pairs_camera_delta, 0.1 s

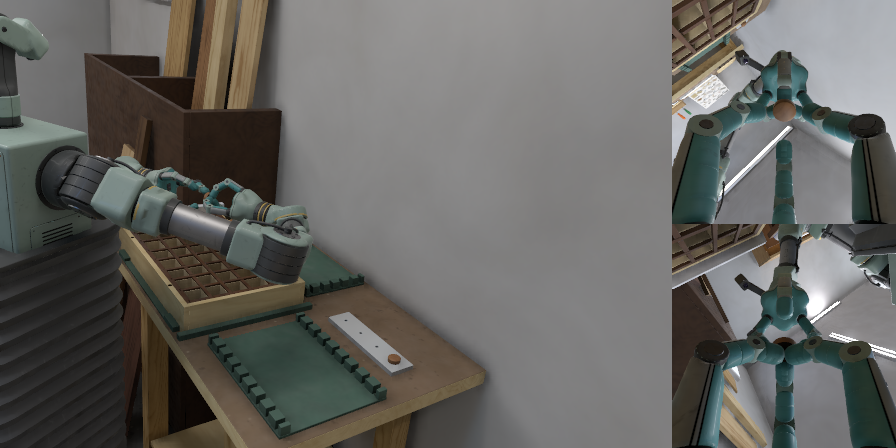R -315 -63 1438, -89 -25 38, -16 -60 -78, 2, tips 0 -9 132, 7 6 132, -7 5 132. L -350 -74 1452, 89 26 -38, 45 -36 82, 42, tips 0 29 147, 25 -14 147, -25 -14 147. Base. Camera 715, 11 -92 -37

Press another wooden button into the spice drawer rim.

R: position x=+0 y=+0 z=+0 grip=-1 thumb thumb_x=+0 thumb_y=+2 thumb_z=-1 index index_x=-4 index_y=-1 index_z=-3 middle middle_x=+4 middle_y=-2 middle_z=-3 | L: position x=+6 y=+2 z=-3 rotation rx=-0.1 ry=+0.0 rz=+0.1 thumb thumb_x=+0 thumb_y=+0 thumb_z=+0 index index_x=+0 index_y=+0 index_z=+1 middle middle_x=+0 middle_y=+0 middle_z=+0 | base forward=+0 left=+0 turn_left=+0.0
